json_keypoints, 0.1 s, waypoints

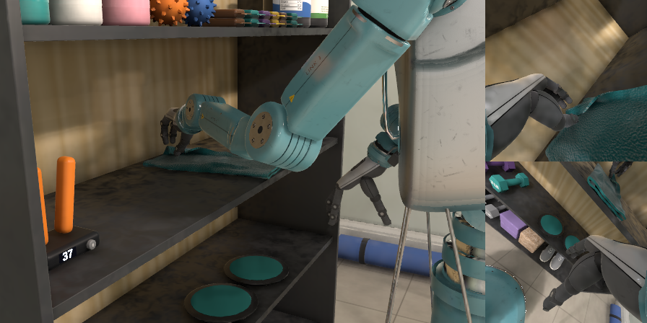R 252 -88 608, -17 0 -99, 99 0 -17, 96, tips 15 -12 123, 21 106 124, 4 106 125. L 691 -37 735, 47 -27 -84, -73 43 -54, 26, tips 15 -27 124, 22 -68 126, 4 -68 125. Camera -1 922 1001, 45 -86 -25, -88 -47 0
{"right": {"points": [272.0, -88.2, 726.6, 194.7, -88.1, 618.1, 309.0, -88.2, 598.6], "thumb": [15.0, -12.0, 123.1], "index": [21.2, 105.6, 124.3], "middle": [4.0, 106.3, 125.3]}, "left": {"points": [635.0, -5.1, 836.5, 674.1, -27.5, 722.9, 707.8, -47.3, 747.8], "thumb": [15.2, -26.6, 124.3], "index": [21.5, -68.3, 126.4], "middle": [3.7, -67.6, 125.2]}}

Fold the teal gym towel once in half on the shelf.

{"right": {"points": [269.9, -88.2, 726.9, 194.4, -88.2, 617.1, 309.1, -88.3, 599.5]}, "left": {"points": [633.1, -3.9, 839.6, 667.8, -23.5, 722.2, 713.0, -50.0, 756.7], "thumb": [15.1, -17.8, 124.6], "index": [20.5, -75.3, 125.4], "middle": [3.9, -75.1, 125.4]}}
